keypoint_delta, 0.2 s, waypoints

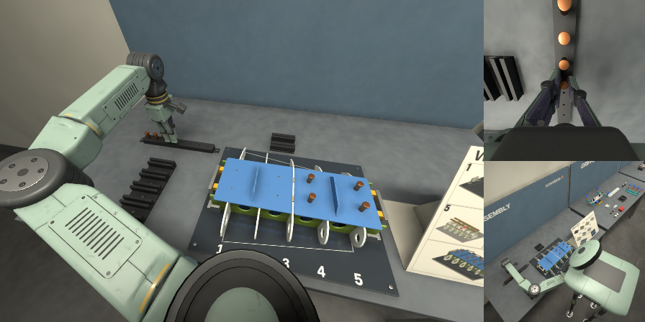R -259 449 518, 0 100 -1, 19 0 98, 13. Base. Head 0 49. Camera 483, 0 75 66, 100 0 0

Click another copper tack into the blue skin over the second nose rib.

R500495500502500512498500488 B500500500
